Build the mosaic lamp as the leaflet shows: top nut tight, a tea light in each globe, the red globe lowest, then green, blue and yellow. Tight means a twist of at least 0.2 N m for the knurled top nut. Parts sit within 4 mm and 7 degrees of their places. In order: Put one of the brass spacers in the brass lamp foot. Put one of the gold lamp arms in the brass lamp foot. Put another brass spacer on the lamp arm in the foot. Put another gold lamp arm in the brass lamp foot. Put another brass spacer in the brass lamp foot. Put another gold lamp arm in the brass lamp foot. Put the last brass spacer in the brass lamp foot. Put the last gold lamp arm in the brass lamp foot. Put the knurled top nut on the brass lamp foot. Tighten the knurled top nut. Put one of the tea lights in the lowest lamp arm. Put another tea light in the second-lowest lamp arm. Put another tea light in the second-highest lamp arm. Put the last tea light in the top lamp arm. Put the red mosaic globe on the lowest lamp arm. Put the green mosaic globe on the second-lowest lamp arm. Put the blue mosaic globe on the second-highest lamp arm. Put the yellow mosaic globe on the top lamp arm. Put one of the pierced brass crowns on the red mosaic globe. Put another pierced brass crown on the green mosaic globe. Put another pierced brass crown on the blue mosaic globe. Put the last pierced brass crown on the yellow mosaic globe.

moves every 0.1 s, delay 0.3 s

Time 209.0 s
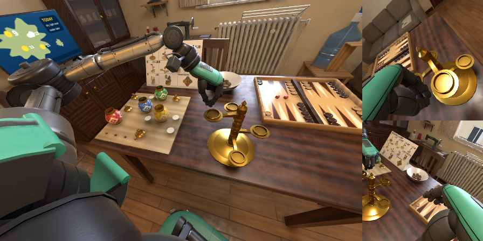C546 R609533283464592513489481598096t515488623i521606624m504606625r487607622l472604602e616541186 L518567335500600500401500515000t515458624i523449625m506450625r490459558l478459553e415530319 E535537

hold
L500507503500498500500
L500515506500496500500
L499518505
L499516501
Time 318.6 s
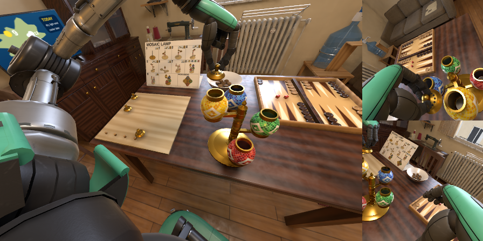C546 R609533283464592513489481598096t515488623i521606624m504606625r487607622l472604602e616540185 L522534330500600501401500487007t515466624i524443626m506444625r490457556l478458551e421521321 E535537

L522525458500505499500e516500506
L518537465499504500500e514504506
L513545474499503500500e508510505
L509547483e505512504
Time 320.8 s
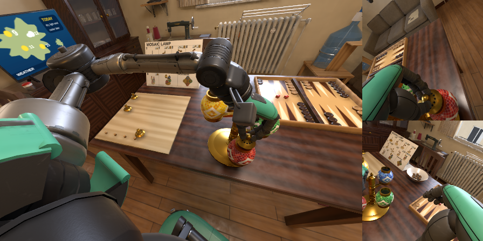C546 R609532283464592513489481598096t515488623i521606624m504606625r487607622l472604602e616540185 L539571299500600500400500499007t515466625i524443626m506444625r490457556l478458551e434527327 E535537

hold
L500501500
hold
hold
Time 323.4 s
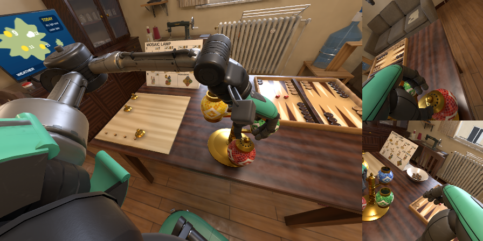C546 R609533283464592513489481598096t515488623i521606624m504606625r487607622l472604602e616540185 L537568298500600500400500499030t515476625i524431625m506431626r490460566l479461559e433526326 E535537

L449484508500500501500
L449488511
L449491515
L450492518
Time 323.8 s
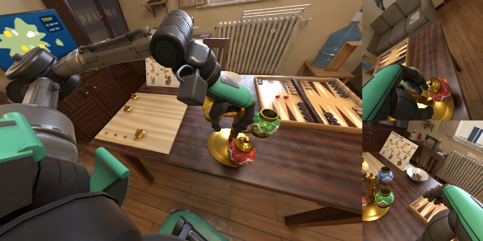C546 R609533283464592513489481598096t515488623i521606624m504606625r487607622l472604602e616540185 L520559299501600500400501498030t515476625i524431625m506431626r490460566l479461559e418526320 E535537

L449495518
L448498517e469518454
L448499519e475518455
L449500521e481517459
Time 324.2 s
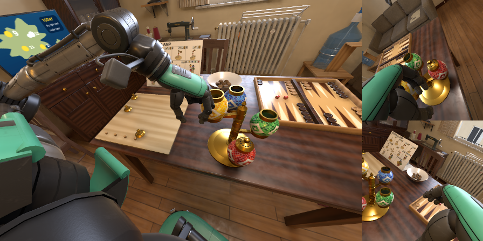C546 R609533283464592513489481598096t515488623i521606624m504606625r487607622l472604602e616540185 L499556306501600500400501498030t515476625i524431625m506431626r490460566l479461559e397531303 E535537

L450503523e487514464
L451506524
L452509525
L454511526
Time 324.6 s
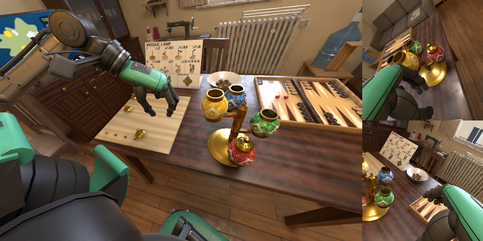C546 R609533283464592514489481598096t515488623i521606624m504606625r487607622l472604602e616540185 L478555314501600500400501498030t515476625i524431625m506431626r490460566l479461559e385538284 E535537

L455516526e498506485
L457520526
L460525527
L464530527
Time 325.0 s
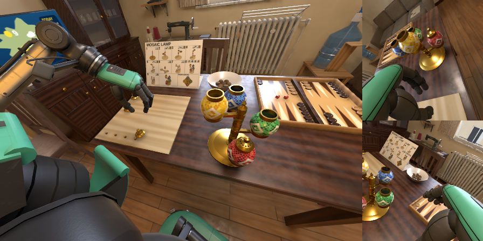C546 R609533283464592513489481598096t515488623i521606624m504606625r487607622l472604602e616540185 L458559324500600500400500498030t515476625i524431625m506431626r490460566l479461559e382542271 E535537

L471537525
L478543522e500502501
L485545517e501504504
L492546512e501503504
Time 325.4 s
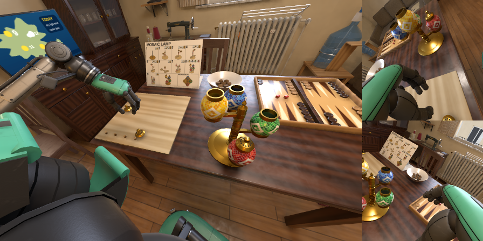C546 R609533283464592513489481598096t515488623i521606624m504606625r487607622l472604602e616540185 L441573337500600500400500498030t515476625i524431625m506431626r490460566l479461559e381543267 E535537

L496541508
L498533504
L499523502
L500517500
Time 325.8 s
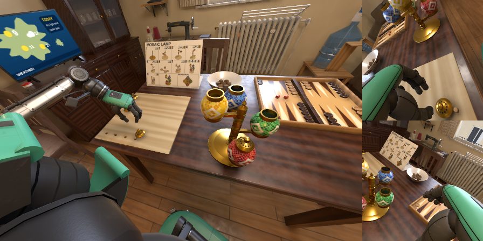C546 R609533283464592513489481598096t515488623i521606624m504606625r487607622l472604602e616540185 L436590342500600499400500499030t515476625i524431625m506431626r490460566l479461559e382544269 E535537

L500510500
L500504500
hold
hold
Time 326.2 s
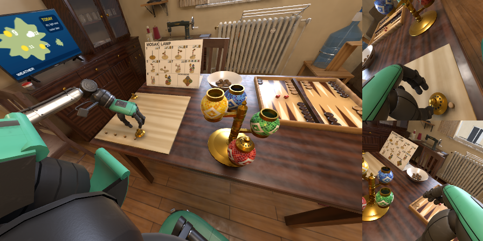C546 R609532283464592513489481598096t515488623i521606624m504606625r487607622l472604602e616540185 L436600343500600500400500498030t515476625i524431625m506431626r490460566l479461559e382544270 E535537

L501507500
L501514500
L500516500
L499513500
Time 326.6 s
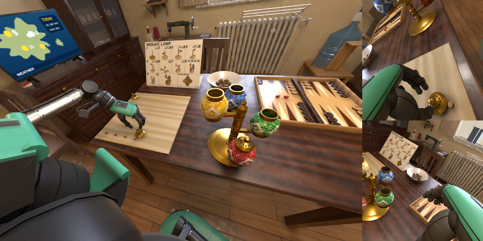C546 R609532283464592513489481598096t515488623i521606624m504606625r487607622l472604602e616540185 L436600343500600500400500498030t515476625i524431625m506431626r490460566l479461559e382544270 E535537

L500507500
L500502500
hold
hold
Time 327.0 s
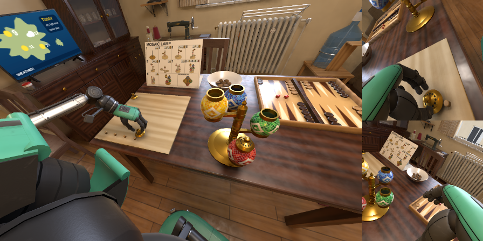C546 R609532283464592513489481598096t515488623i521606624m504606625r487607622l472604602e616540185 L436607343500600500400500498030t515476625i524431625m506431626r490460566l479461559e382544271 E535537

Lt500495499i500502500m500504499
Lt500493499i500504500m500506499
Lt500494500i500504500m500505500
Li500505500m500504500
Lt500497500i500505500m500504500
Lt500496500i500505500m500505500
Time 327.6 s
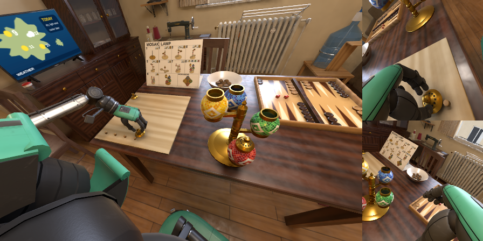C546 R609532283464592513489481598096t515488623i521606624m504606625r487607622l472604602e616540185 L436607343500600500400500498024t515472624i524433625m506435625r490460566l479461559e382544271 E535537

Lt500495500i500505500m500504500
Lt500495500i500505500m500505500
Lt500500499i500505500m500505500
L500499500t501496498i499502499m500501499
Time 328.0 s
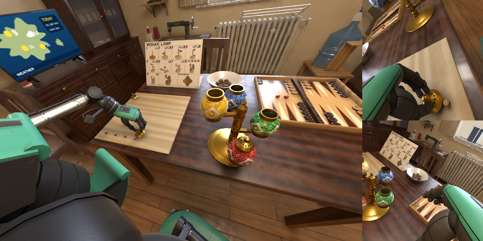C546 R609532283464592513489481598096t515488623i521606624m504606625r487607622l472604602e616540185 L436607343500600500400500498013t515468624i524439625m506440625r490460566l479461559e382544271 E535537

L500498500t501490497i499502498m500502498r500500498l500499498
L500494500t501485496i499503498m500502498r500500497l501500497
L500491500t501488497i499505498m500504498r500500497l501499497e499502498
L500487500t501490497i499507498r500500497l501499498e500503498
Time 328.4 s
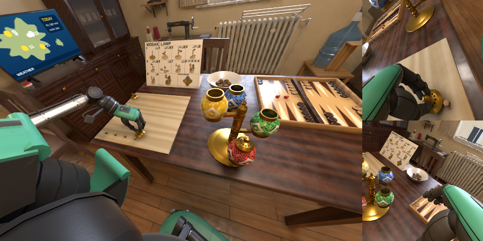C546 R609532283464592513489481598096t515488623i521606624m504606625r487607622l472604602e616540185 L436607343500600500400500498009t515468624i524443626m506444626r490460566l479461559e382544271 E535537

L500485500t501491497r500500497l500500498
L500485500r500500497l500500498
L500488500
L501493499r500499497l500499498
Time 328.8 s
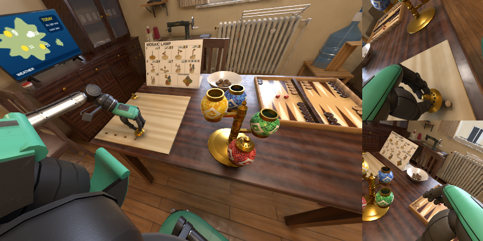C546 R609533283464592513489481598096t515488623i521606624m504606625r487607622l472604602e616540185 L436602343500600500400500498007t515464624i524441625m506442625r490460562l479460556e382544270 E535537

hold
L500499500
Lr500499498l500499498
L500498500
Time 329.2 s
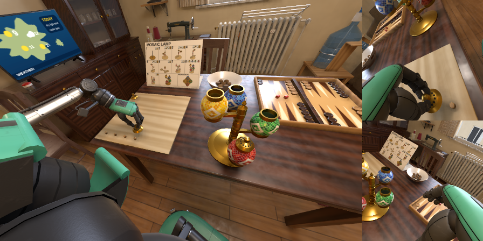C546 R609533283464592513489481598096t515488623i521606624m504606625r487607622l472604602e616540185 L436598343500600500400500498007t515464624i524441625m506442625r490460559l479460554e382544270 E535537

L501491500
L504482499r499499499
L510471498500499500500
L516463496500498500500
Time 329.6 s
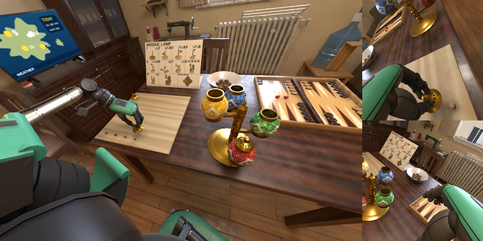C546 R609533283464592513489481598096t515488623i521606624m504606625r487607622l472604602e616540185 L436598343500600500400500498007t515464624i524441625m506442625r490458557l478458551e382544270 E535537

L524458495500496500500e501500505
L531457494499495500500
L536458494499495500500
L539460493500495500500
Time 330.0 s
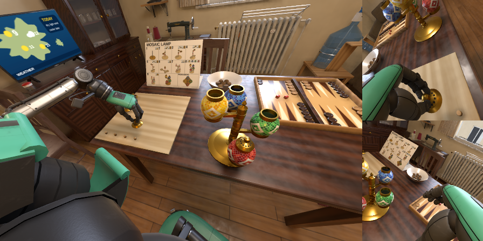C546 R609533283464592513489481598096t515488623i521606624m504606625r487607622l472604602e616540185 L440587342500600500400500497007t515464624i524441625m506442625r490458556l478458551e382543270 E535537

L541462492500494499500
L543464491500494499500
L544466491500494500500
L545468491500493500500
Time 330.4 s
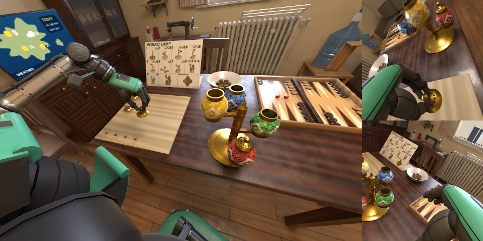C546 R609533283464592513489481598096t515488623i521606624m504606625r487607622l472604602e616540185 L455569340499600500401499490007t515464624i524441625m506443625r490458556l478458551e383541276 E535537

L547470491500493499500
L548472490500493499500
L548474490500493500500
L549475491500493500500
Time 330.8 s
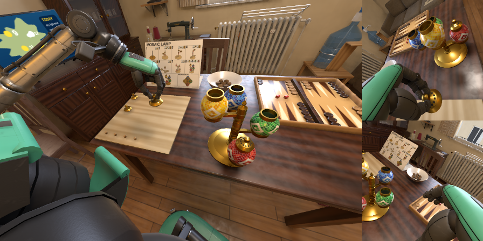C546 R609533283464592513489481598096t515488623i521606624m504606625r487607622l472604602e616540185 L473554336499600500402499480007t515464624i524441625m506443625r490458556l478458551e387536288 E535537

L550476490500493499500
Re500500500 L551477489500492499500e538477534
L552479489500492499500
L552481489501492499500
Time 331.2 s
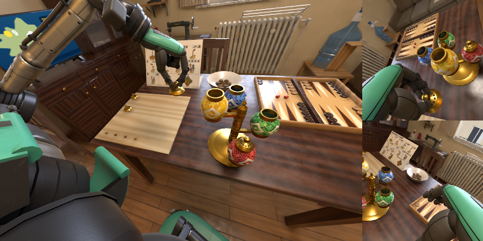C546 R609533283464592513489481598096t515488623i521606624m504606625r487607622l472604602e616540185 L494543332499600500404499470007t515464624i524441625m506443625r490458556l478458551e398530305 E535537

L553486489500492500500
L554488489500492500500e550476518
L554493489500492499500e551476512
L554498488501492499500
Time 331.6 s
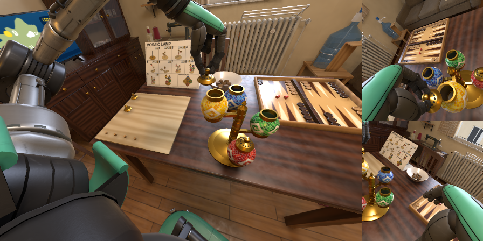C546 R609533283464592513489481598096t515488623i521606624m504606625r487607622l472604602e616540185 L516534327499600500408499460007t515464624i524441625m506443625r490458556l478458551e416520318 E535537

L553507489501492499500
L550517490501493499500
L543529492500494499500
L535538493500495499500e532503501
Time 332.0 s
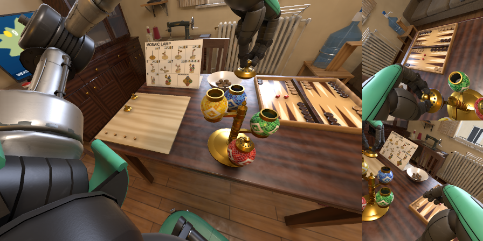C546 R609533283464592513489481598096t515488623i521606624m504606625r487607622l472604602e616540185 L539531322499600499414499449007t515464624i524441625m506442625r490458556l478458551e439510324 E535537

L523540496500496500500
L511537498
L503531500
L501523500
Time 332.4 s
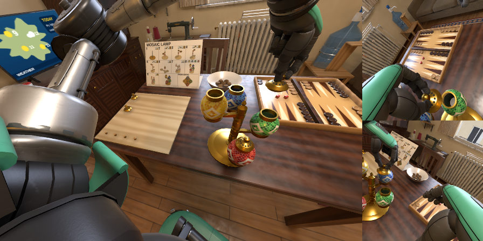C546 R609533283464592513489481598096t515488623i521606624m504606625r487607622l472604602e616540185 L558542318500600500419499442007t515464624i524441625m506442625r490458556l478458551e456509325 E535537

L500516501
L499512500
L499510500
L499508500
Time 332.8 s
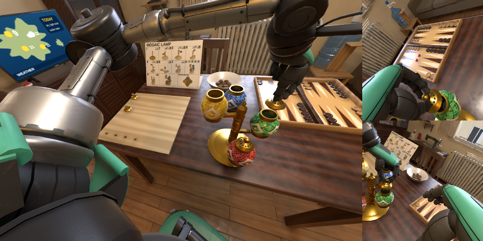C546 R609533283464592513489481598096t515488623i521606624m504606625r487607622l472604602e616540185 L562555318499600500420499440007t515464624i524441625m506443625r490458556l478458551e460514327 E535537

hold
L500501500
hold
hold
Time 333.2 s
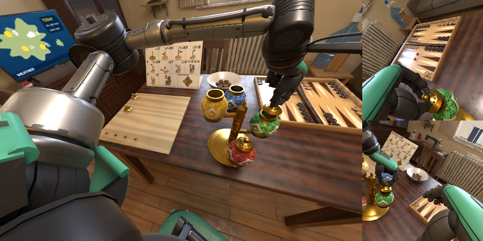C546 R609533283464592513489481598096t515488623i521606624m504606625r487607622l472604602e616540185 L562560318499600500420499440007t515464624i524441625m506443625r490458556l478458551e459516327 E535537

L499502500500500499500
L499504500
L499506500
L500506500
L500506500e499499500
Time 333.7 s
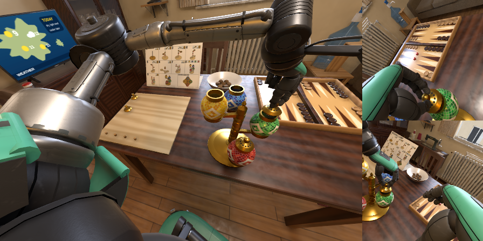C546 R609533283464592513489481598096t515488623i521606624m504606625r487607622l472604602e616540185 L562561318500600500420500440007t515464624i524441625m506443625r490458556l478458551e459517327 E535537

L500505500
L500503500
hold
hold
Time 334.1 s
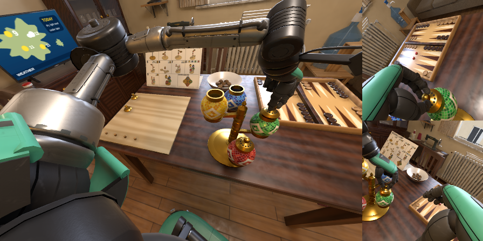C546 R609533283464592513489481598096t515488623i521606624m504606625r487607622l472604602e616540185 L562563318500600500420500440007t515464624i524441625m506443625r490458556l478458551e459517327 E535537

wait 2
Lt502493498i499505498m500503498
Lt501498499i499502499m500501499
Lt500501500i500499500m500499500
Lt500501500i500498500m500498500
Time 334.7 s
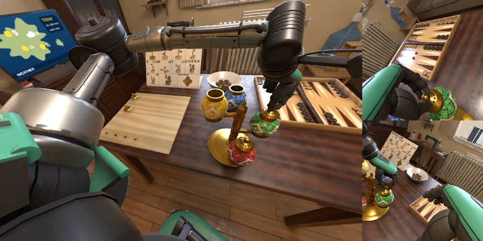C546 R609533283464592513489481598096t515488623i521606624m504606625r487607622l472604602e616540185 L562564318500600500420500440007t515464624i524442625m506443625r490458556l478458551e459517327 E535537

Lt500501500i500498500m500498500
Lt500502500i500498500m500497500
Lt500506500i500495500m500494501r500501501l500501501
Lt500508500i500492500m500491501r501503503
Lr500501506l501502505
Lt500504500r500501505l501501504
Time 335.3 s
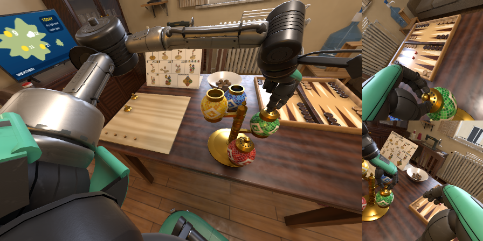C546 R609533283464592513489481598096t515488623i521606624m504606625r487607622l472604602e616540185 L562564318500600500420500440013t515467624i524439625m506440624r490458556l478458551e459517327 E535537

Ll501502503
Lr500500502l500500504
L500499500r500500502l500500504
L500494500r500500502
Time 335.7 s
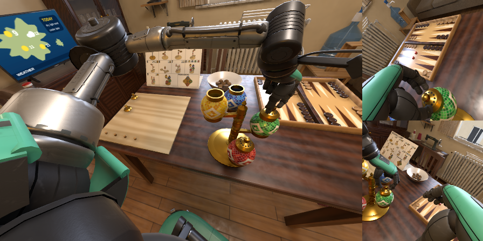C546 R609533283464592513489481598096t515488623i521606624m504606625r487607622l472604602e616540185 L562564318500600500420500440028t515475624i524431625m506431625r490460561l479460555e459517327 E535537

L499487500r500500502
L499482502r500500502
L496479506
L487479516
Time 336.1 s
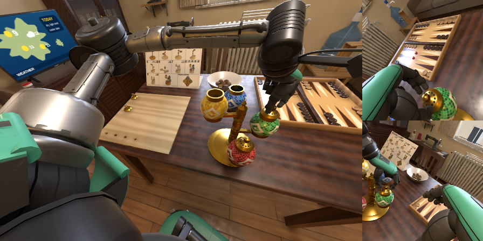C546 R609533283464592513489481598096t515488623i521606624m504606625r487607622l472604602e616540185 L562563318500600500420500440029t515476624i524431625m506431625r490460564l478461559e459517327 E535537

L476481525
L466488531500501500500e464502500
L459495533e457505498
L455500532
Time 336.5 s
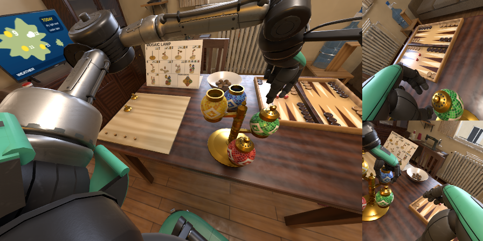C546 R609533283464592513489481598096t515488623i521606624m504606625r487607622l472604602e616540185 L559555321500600500420500440029t515476624i524431625m506431625r490460566l478461560e456515327 E535537

L454503531500501500500
L454506530
L454508529500501501500
L454508527500501501500
